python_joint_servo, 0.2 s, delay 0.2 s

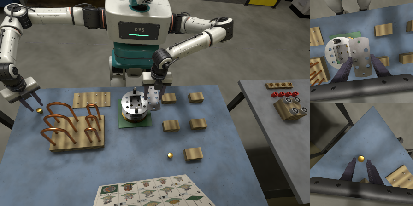R joints 114 81 -121 90 93 -82 -34, 411 -528 69, 0 -1 -100, -66 75 0, 37. L joints 121 20 -112 96 118 -78 70, 437 64 185, 0 0 -100, -4 100 0, 64. Torso joints 326. Base. Camera 898 -77 872, -52 18 -84, 11 98 15
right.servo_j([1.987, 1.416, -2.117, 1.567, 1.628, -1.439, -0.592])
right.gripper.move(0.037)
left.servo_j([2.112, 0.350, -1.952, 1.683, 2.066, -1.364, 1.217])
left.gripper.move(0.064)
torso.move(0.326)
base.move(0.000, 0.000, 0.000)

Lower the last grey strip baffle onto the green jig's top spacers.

right.servo_j([1.985, 1.416, -2.118, 1.568, 1.629, -1.436, -0.593])
left.servo_j([2.119, 0.261, -1.912, 1.646, 2.098, -1.371, 1.274])
left.gripper.move(0.053)
